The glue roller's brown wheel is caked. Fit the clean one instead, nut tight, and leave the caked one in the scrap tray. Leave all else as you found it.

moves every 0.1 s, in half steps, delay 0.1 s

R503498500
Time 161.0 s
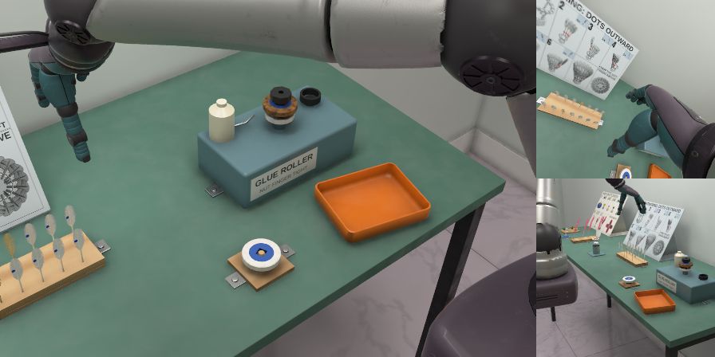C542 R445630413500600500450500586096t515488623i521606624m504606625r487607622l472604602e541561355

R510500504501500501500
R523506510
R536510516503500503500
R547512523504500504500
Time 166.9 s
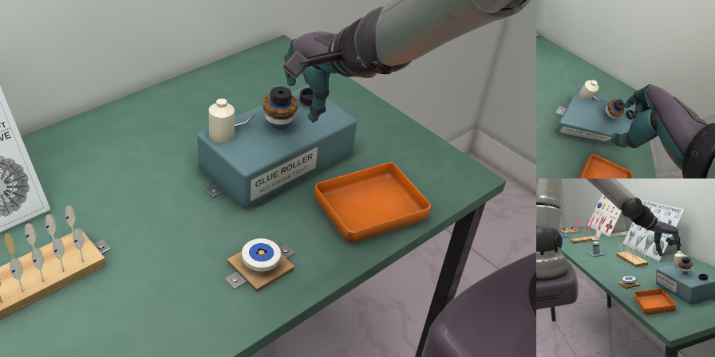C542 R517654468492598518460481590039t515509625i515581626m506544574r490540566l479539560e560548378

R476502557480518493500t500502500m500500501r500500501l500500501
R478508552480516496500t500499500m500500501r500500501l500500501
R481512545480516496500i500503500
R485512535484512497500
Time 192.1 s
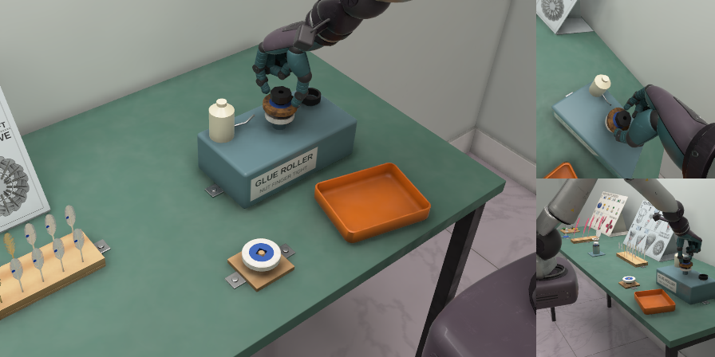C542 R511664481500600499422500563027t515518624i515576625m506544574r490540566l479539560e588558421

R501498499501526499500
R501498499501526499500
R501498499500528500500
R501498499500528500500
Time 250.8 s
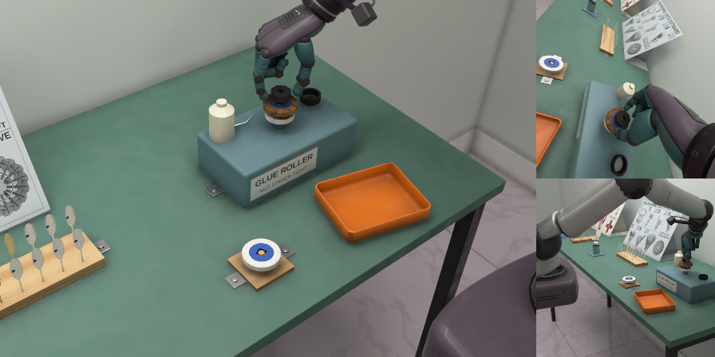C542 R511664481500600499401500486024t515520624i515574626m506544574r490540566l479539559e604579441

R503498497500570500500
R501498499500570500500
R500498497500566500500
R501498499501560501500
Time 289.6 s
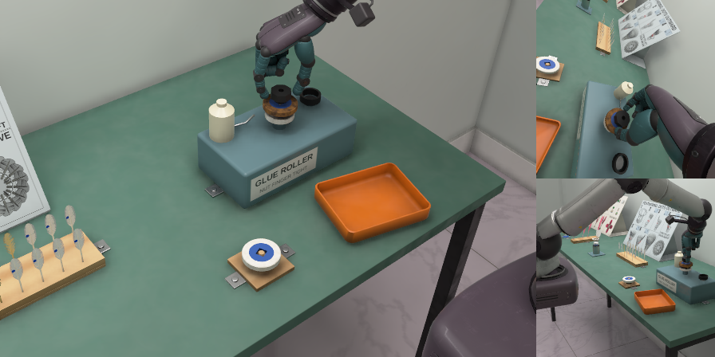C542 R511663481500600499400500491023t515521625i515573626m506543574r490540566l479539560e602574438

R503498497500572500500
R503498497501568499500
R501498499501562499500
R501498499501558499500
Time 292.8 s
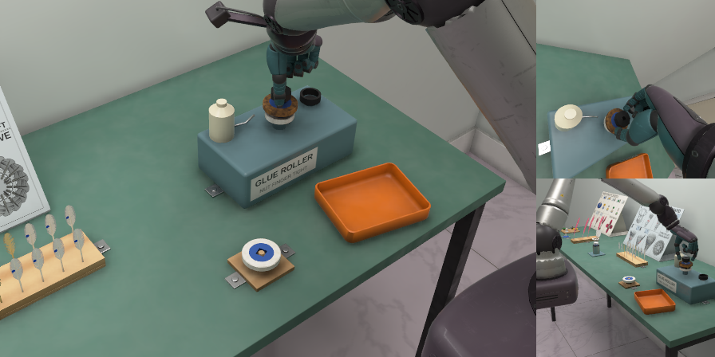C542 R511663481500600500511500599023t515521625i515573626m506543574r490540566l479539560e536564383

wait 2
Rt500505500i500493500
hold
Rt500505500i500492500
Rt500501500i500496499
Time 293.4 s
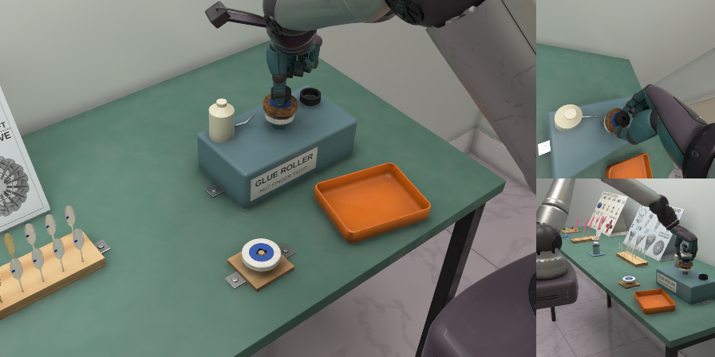C542 R511663481500600500511500599017t515523625i515568626m506543574r490540566l479539560e536564383

Rt500506499i501492498r500500499l500500499
Rt501511497i502487496m500500497r500500497l500500497
Rt501514497i502485496l501500497
Rt501513497m500500497r500500497
Rm500500497r500500497l501501497
Rm500500497
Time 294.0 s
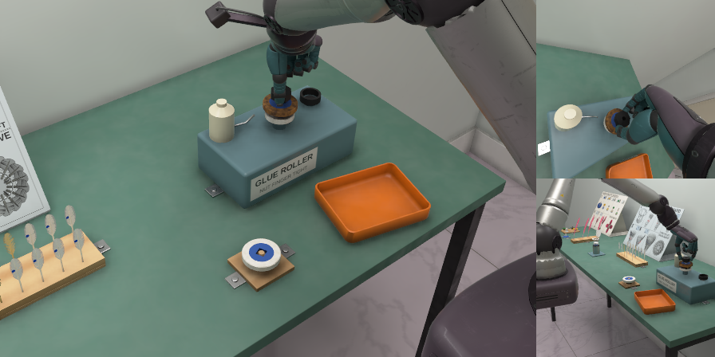C542 R511663481500600500511500599016t515525624i515567626m506543570r490540563l479539556e536564383

Rm500500497r500500497l500500498
Rm500500497r500500497l500500498
hold
Rm500500497r500501497l500501498
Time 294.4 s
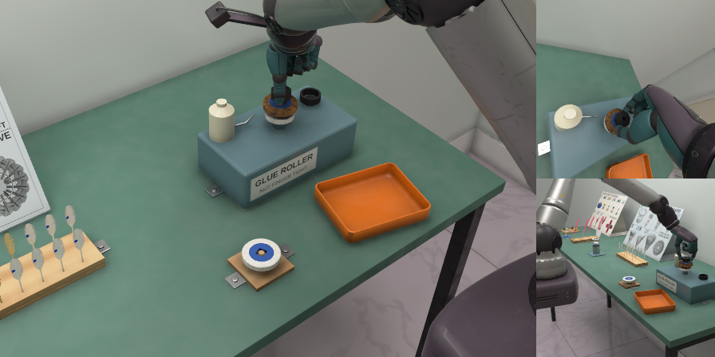C542 R511663481500600500511500599016t515525624i515567626m506543566r490540559l479540553e536564383

hold
hold
Rm500501498r500501499l500501499
hold
hold
Rm500501500r500501499
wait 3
R503498500
hold
hold
R503498500499494501500
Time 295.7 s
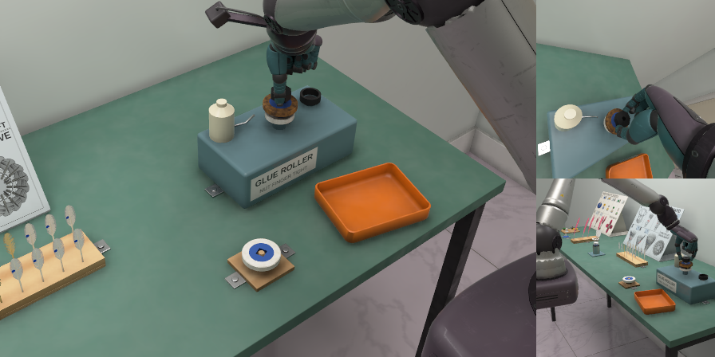C542 R511663481500600500511500599017t515525624i515567626m506545563r490542556l478541551e536564383

R503498500499480501500
R503498500500470500500
R503498500500464500500
R501498499500462500500
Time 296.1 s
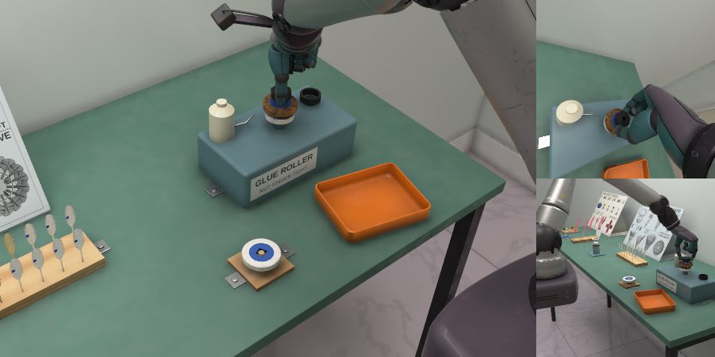C542 R511663481500600499497501600017t516524624i515567626m506545563r490542556l478541551e541561387

R501498499499460501500
R504498498500462503500
R503498500501466501500
R503498500501468501500
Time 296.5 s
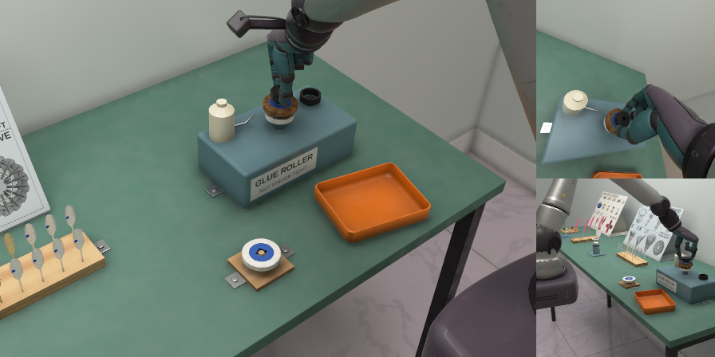C542 R511663481500600499476501597017t516524624i515567626m506545563r490542556l478541551e549557392

R501498499500470500500
R503498500499470501500
R501498499499472501500
R503498500499474501500
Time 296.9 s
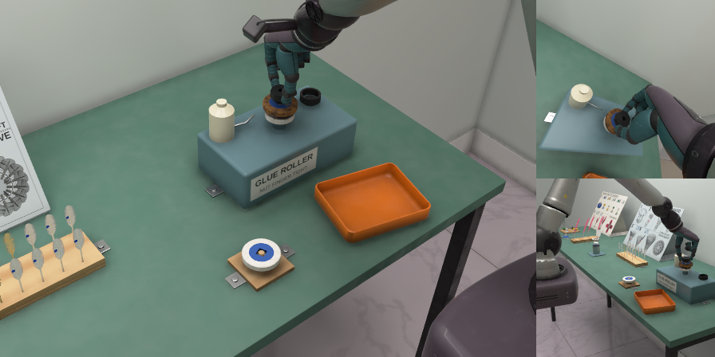C542 R511663481500600499457501590017t516524624i515567626m506545563r490542556l478541551e560554400

R501498499500476500500
R501498499500476500500
R501498499501476501500
R503498500500474503500
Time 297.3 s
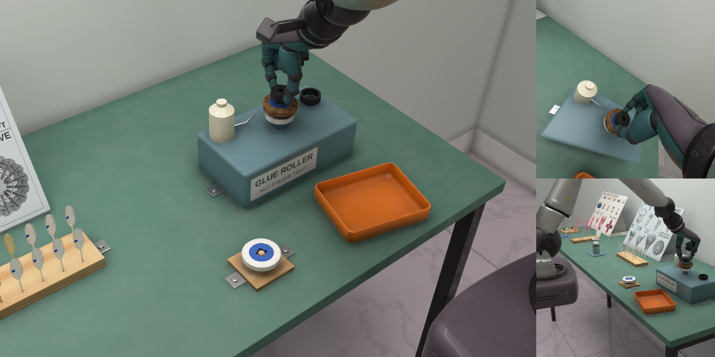C542 R511663481500600499444501583017t516524624i515567626m506545563r490542556l478541551e567554406

R503498500499474501500
R503498500499476501500
R501498499500474500500t499513497r499501499
R501498499500472500500
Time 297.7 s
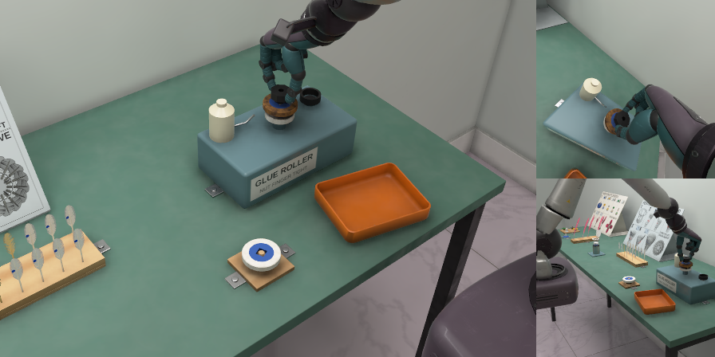C542 R511663481500600499432501574017t516524624i515567626m506545563r490542556l478541551e576554412

R501498499500470500500
R503498500499470501500
R503498500500476503500
hold
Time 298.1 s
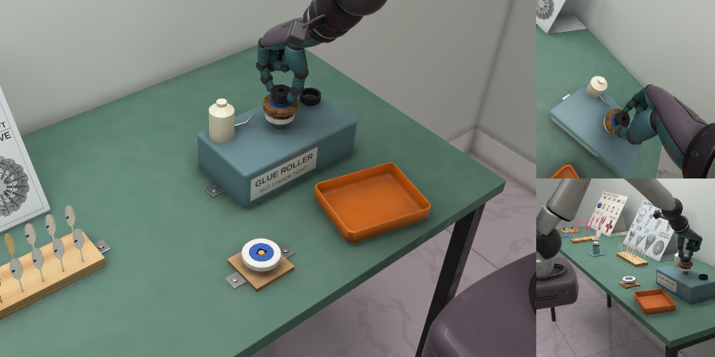C542 R511663481500600499421501561017t515524624i515567626m506545563r490543556l478541551e584557419

hold
hold
hold
R501500499500486500500
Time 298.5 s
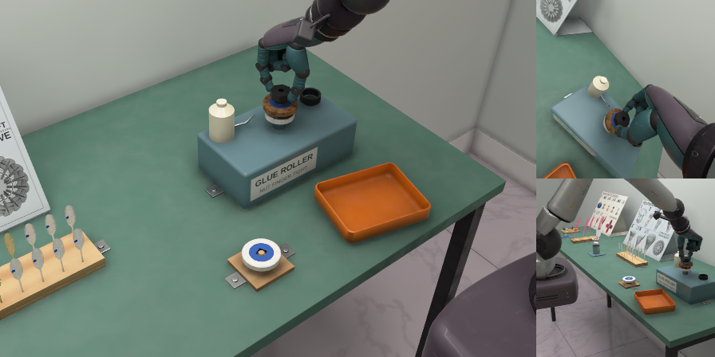C542 R511663481500600499419500559017t516524624i515567626m506545563r490543556l478541551e585557420

R501500499500468500500
R503500500500454500500
R503498500500446500500
R503498500500444500500
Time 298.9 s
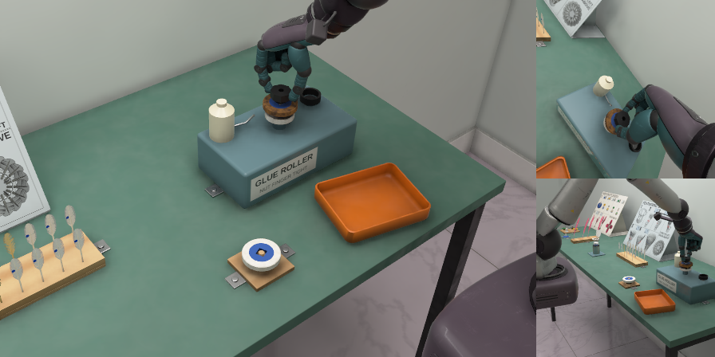C542 R511663481500600499408501539017t515525624i515567626m506545563r490543556l478541551e594562427

R503498500499440501500
R503498500499436501500
R503498500499432501500
R501498499500430500500
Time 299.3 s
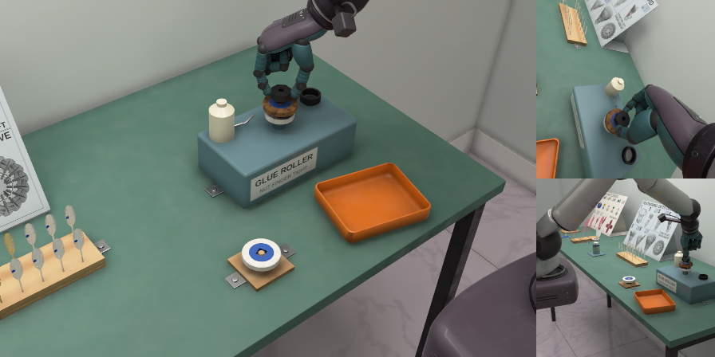C542 R511663481500600499400500503017t515525624i515567626m506545563r490543556l478541551e601572436

R501498499500430500500
R501500499500432500500
R501500499499432501500
R501498499500432500500
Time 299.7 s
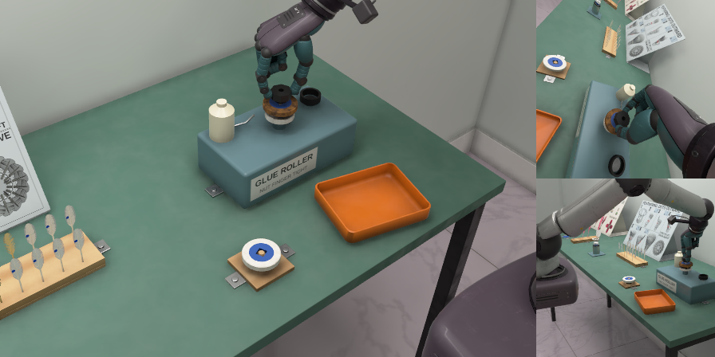C542 R511663481500600499407500463017t515525624i515567626m506545563r490543556l478541551e601583444

R501498499500432500500
R501500496500432500500
R501500496500432500500
R501500499499432499500
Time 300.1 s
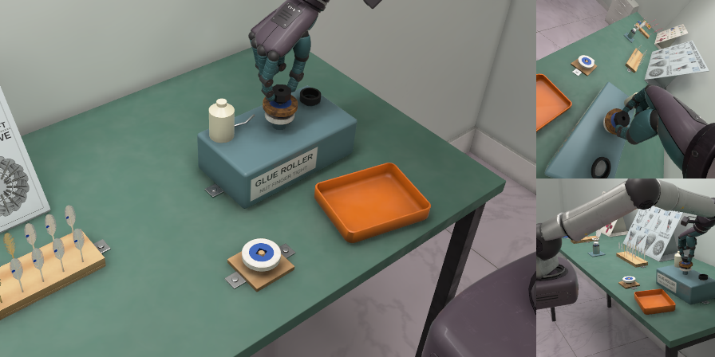C542 R511663481500600500430500429017t515525624i515567626m506545563r490543556l478541551e594591449

R501500499499430499500
R501500499499428499500
R501500496500426500500
R503500497501426499500
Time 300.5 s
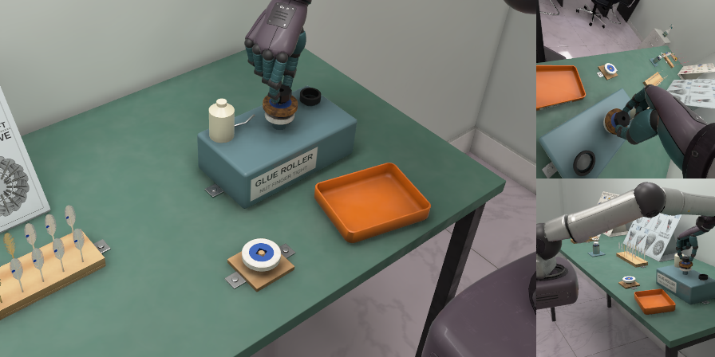C542 R511663481500600499466499406017t515525624i515567626m506545563r490543556l478541551e582599451

R501498499501446499500
R500498497
hold
R501500499500498500500t499512497
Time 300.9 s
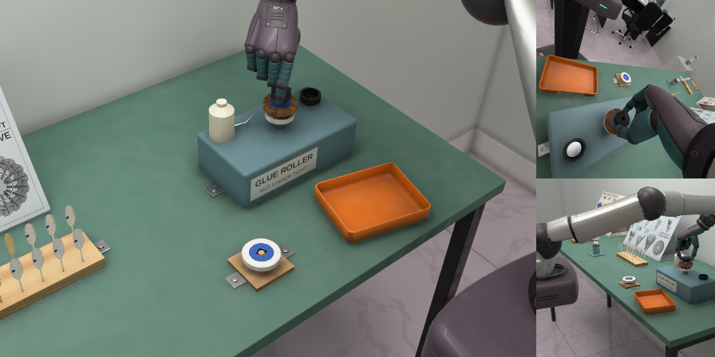C542 R511663481500600500489500401017t515525624i515567626m506545563r490543556l478541551e575601451

hold
hold
hold
R501498499
R501496499
hold
R501496499
hold
R501494499
R501498499
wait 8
Rt501513497
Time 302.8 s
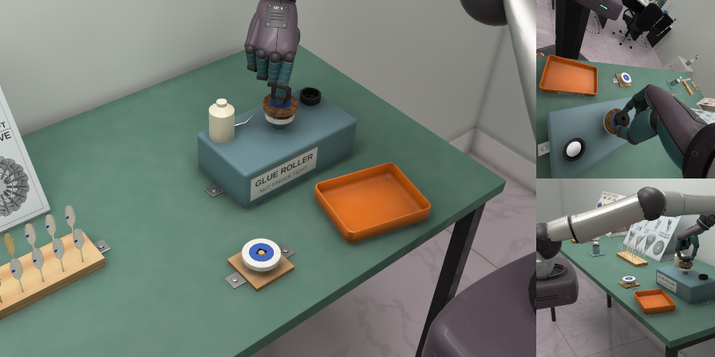C542 R511663481500600500489500401018t516523625i514568626m506545563r490543556l478541551e575601451

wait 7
Rt500509498i501490498
Rt500503500i500497500
Rt500499500i500501500
Rt500497500i500503500
Rt500495500i500506500r500500501
Rt500495500i501506500m500499505r500499502l501498503
Rt500499500i501503500m500498507r500498506l500498505
Rm500498508r500499503l500499504
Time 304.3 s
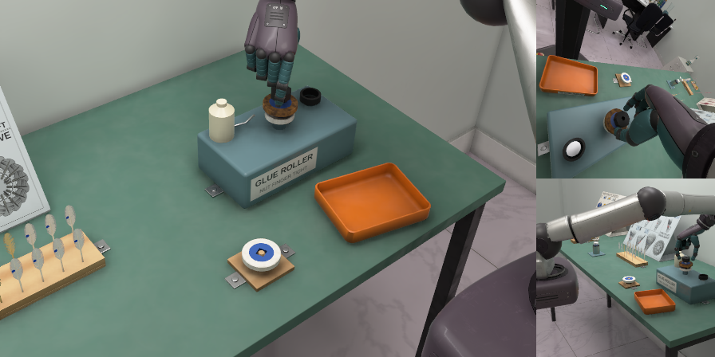C542 R511663481500600500489500401025t515519625i515574626m506544567r490541558l479540554e575601451

Rm500500506r500499506l500500502
Rl500500502
Rm500501502r500499505
Rr500500502
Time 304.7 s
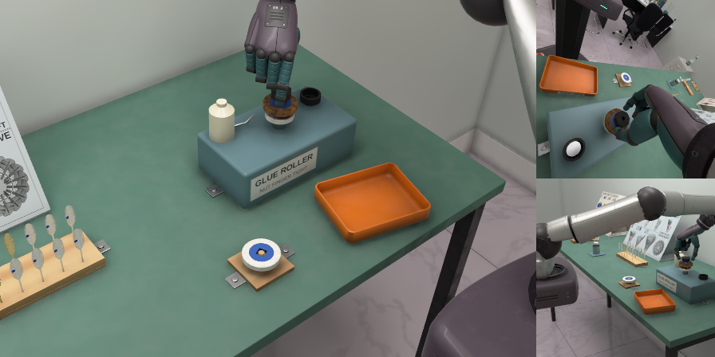C542 R511663481500600500489500401024t516520625i515574626m506544573r490540564l478540557e575601451

Rm500500501r500500502l501500502
hold
hold
Rl500500501
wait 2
R501500499500506500500
R501500499500528500500
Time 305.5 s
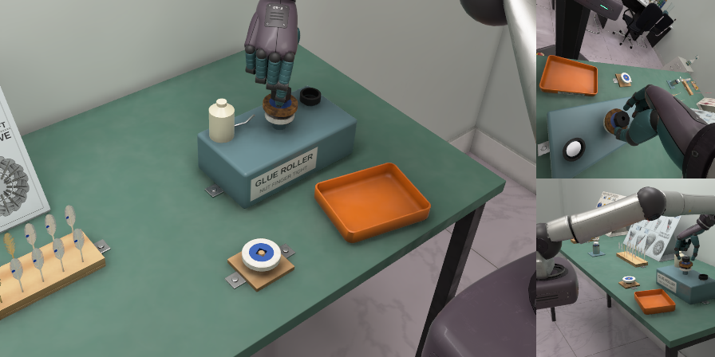C542 R511663481500600499488500401024t516520625i515574626m506544574r490540566l479539559e575601451

R503498500500552500500
R504498501500570500500
R504498498500574500500
R504498498500572500500
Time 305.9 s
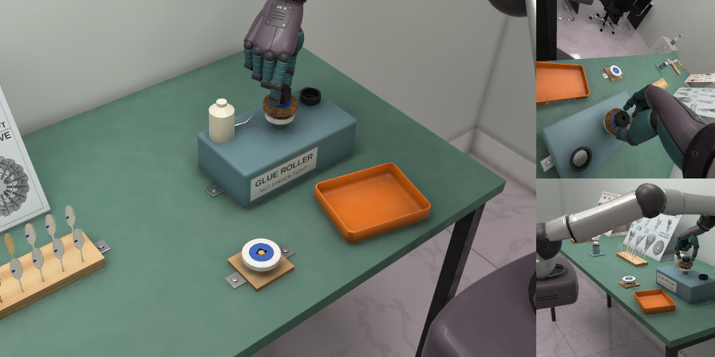C542 R511663481501600499455500411024t516520625i515574626m506544574r490540566l479539559e585596451

R501498499501570501500
R501498499501570501500
R501498499501568501500
R501498499499568501500
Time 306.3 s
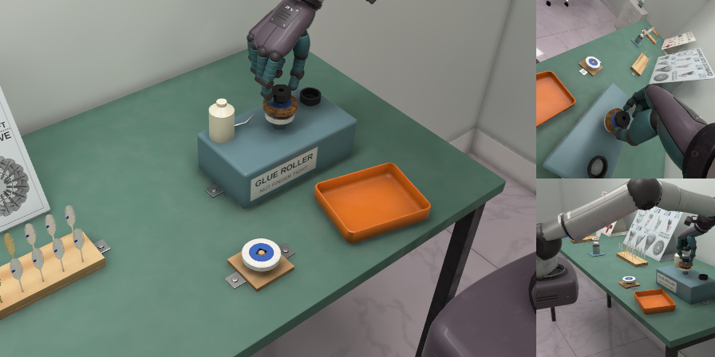C542 R511663481501600500422501437024t516520625i515574626m506544574r490540566l479539559e595588447

R501498499499566501500
R503498500500566500500
R501498499501566501500
R501498499501568501500
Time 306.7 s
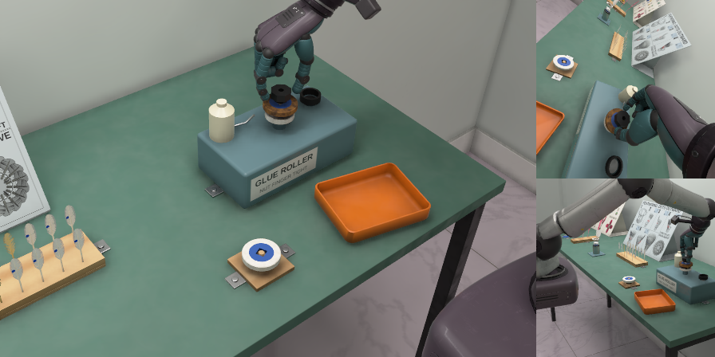C542 R511663481501600499404500473024t516520625i515574626m506544574r490540566l479539559e601579442

R501498499501570501500
R501498499500572500500
R501498499501572499500
R501498499501568499500
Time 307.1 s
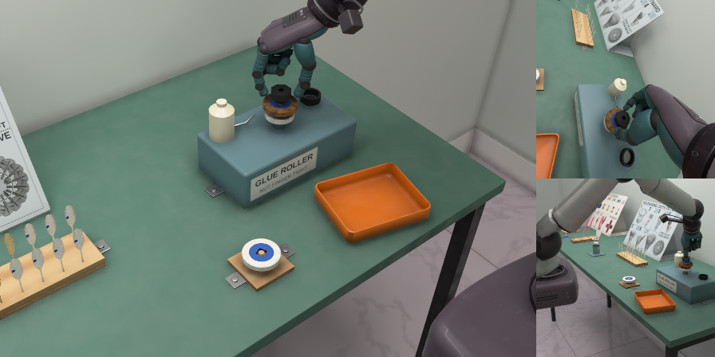C542 R511663481500600498401501516024t516520625i515574626m506544574r490540566l479539559e599568433

R501498499501562499500
R501498499501558501500
R501498499501556501500
R501498499501550501500
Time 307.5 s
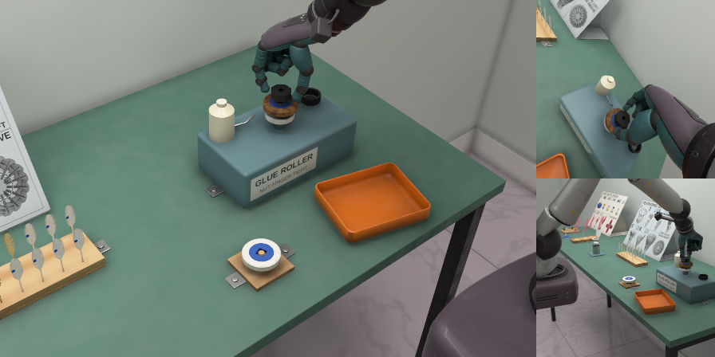C542 R511663481500600499413501550024t516520625i515574626m506544574r490540566l479539559e590559423

R501496499501540499500
R501498499501532499500
R501498499501528499500
R501498499500528500500
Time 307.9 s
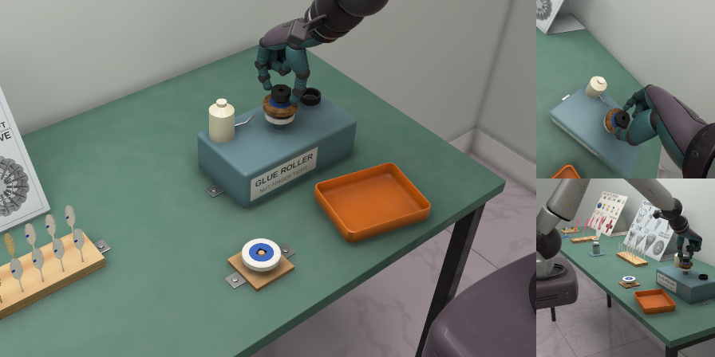C542 R511663481500600499427501568024t516520625i515574626m506544574r490540566l479539559e580555415

R501498499500526500500
R501498499500526500500
R501498499501526499500
R501498499501528499500
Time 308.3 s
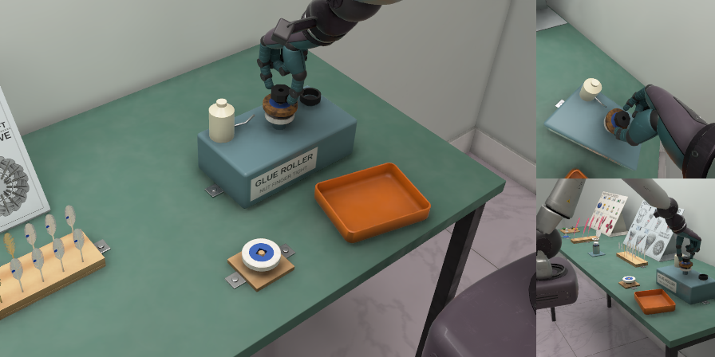C542 R511663481500600499439501579024t516520625i515574626m506544574r490540566l479539559e571554409

R501498499501528499500
R503498500500528500500
R503498500500526500500
R503498500500526500500
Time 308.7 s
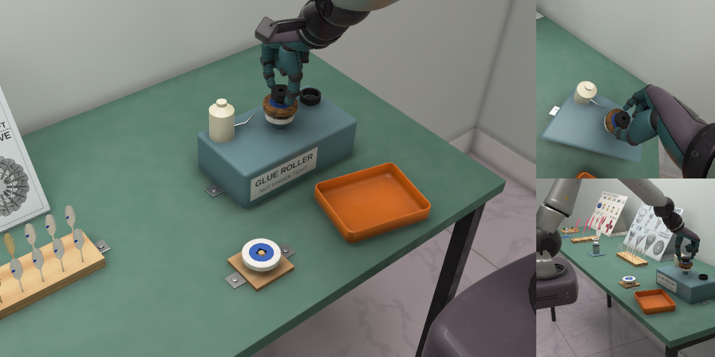C542 R511663481500600499453501588024t516520625i515574626m506544574r490540566l479539559e563554402

R503498500500526500500
R501500499501528499500
R503500500501528499500
R501498499501528499500
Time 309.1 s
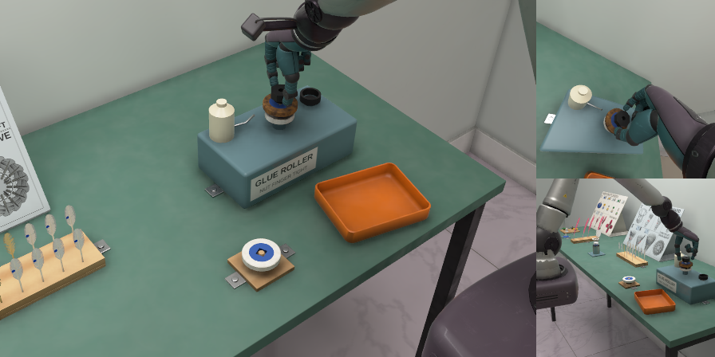C542 R511663481500600499468501595024t516520625i515574626m506544574r490540566l479539559e554555395

R503498500500534500500
R503498500500540500500
R503500500500548500500
R501498499500550500500
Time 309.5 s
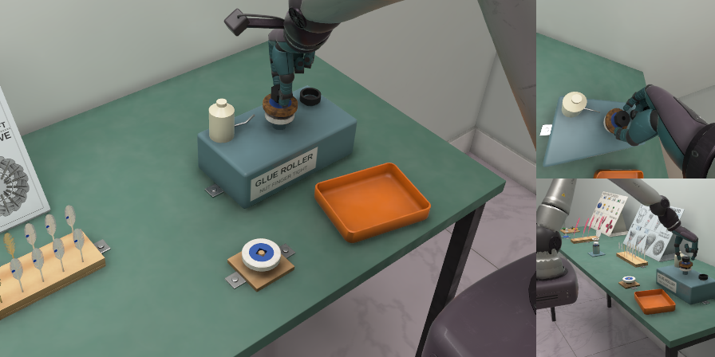C542 R511663481500600499490501600024t516520625i515574626m506544574r490540566l479539559e544559388

R501498499501544499500
R503498500501528499500
hold
R506498500500504500500
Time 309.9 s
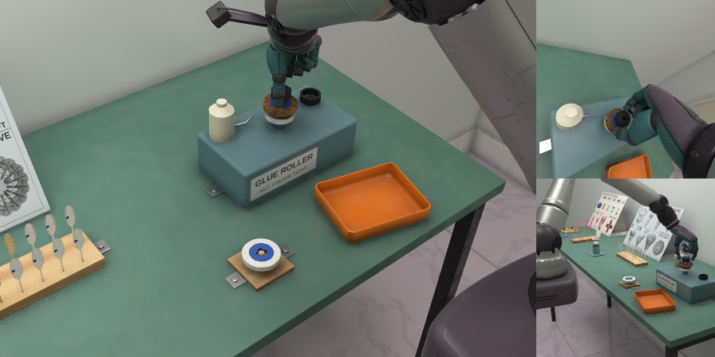C542 R511663481500600499511501599024t516520625i515574626m506544574r490540566l479539559e536564383

hold
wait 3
Rt499505500i499493500
hold
Rt500505500i500493500
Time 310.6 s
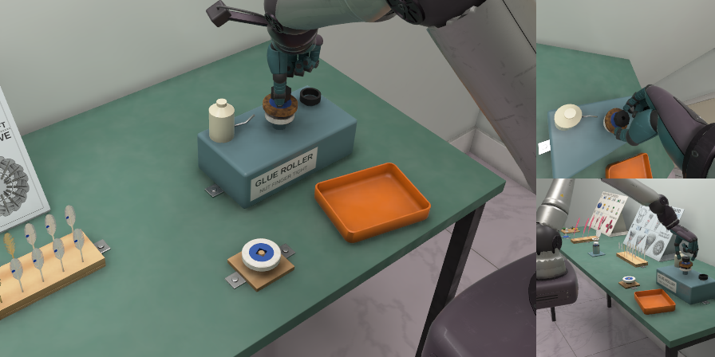C542 R511663481500600499511501599022t515521625i515573626m506544574r490540566l479539559e536564383

Rt500505500i500497499
Rt500504499i501492498r500500499
Rt501509498i502487497m500500498r500500497l500500498
Rt501513497i502483496m500500497l501500497
Rt501513497i502484496m500500497r500500497
Rm500500497r500500497l501501498
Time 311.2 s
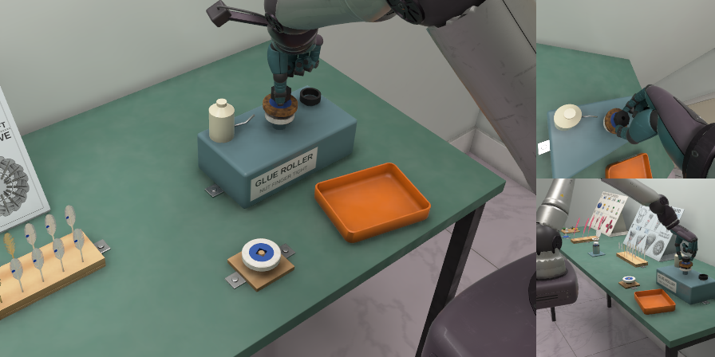C542 R511663481500600499511501599016t515525625i515568626m507544572r490540564l479539557e536564383

Rm500500497r500500497l500500498
Rm500500497r500500497l500500498
hold
Rm500500497r500501497l500501498
hold
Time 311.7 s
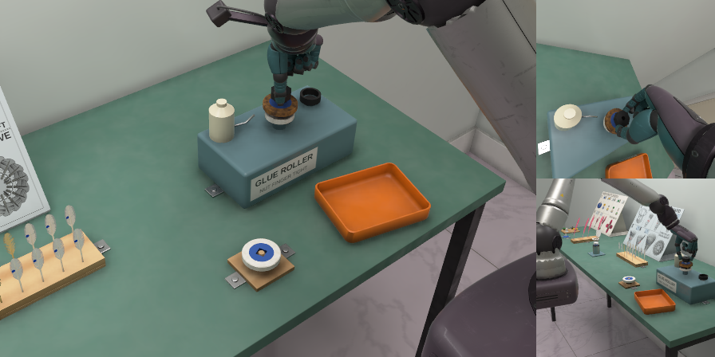C542 R511663481500600499511501599016t515525625i515568626m507544567r490540560l479540554e536564383

hold
Rm500500497r500501498l500501498
hold
hold
R503498500m500501499r500501499
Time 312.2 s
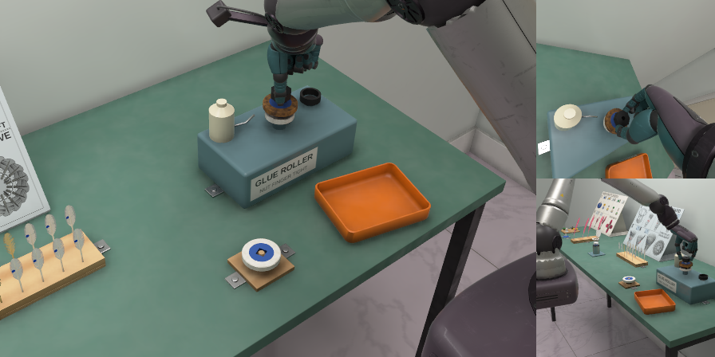C542 R511663481500600499511501599016t515525625i515568626m507544563r490542557l478542551e536564383

hold
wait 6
R501500499500494500500
R501500499500480500500
R503498500500466500500
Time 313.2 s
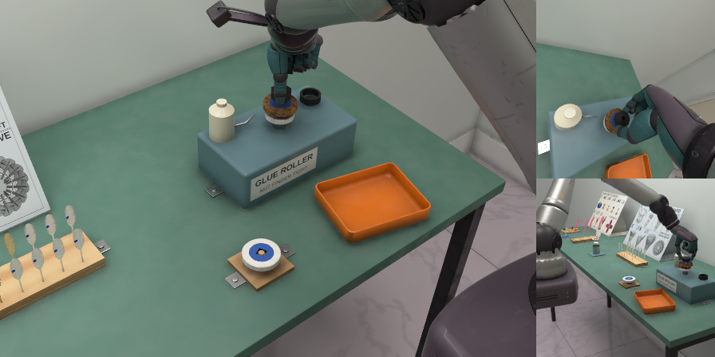C542 R511663481500600499507501600016t515525625i515568626m507545563r490542556l478542551e537563384

R503498500499458501500
R503498500499456501500
R503498500500454500500
R501498499501454501500
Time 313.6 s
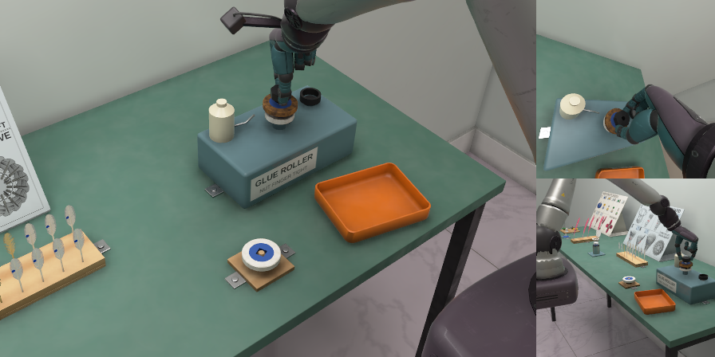C542 R511663481500600499481501598016t516525625i515567626m507545563r490542556l478542551e547558391

R501498499501460501500
R501498499500466503500
R501498499499472501500
R503498500499474501500
